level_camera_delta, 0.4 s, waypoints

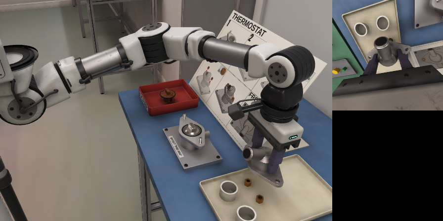R 218 465 468, 0 100 0, -33 0 95, 52. Camera 568, 0 58 81, 100 0 0

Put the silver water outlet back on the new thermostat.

R382478606500500500490
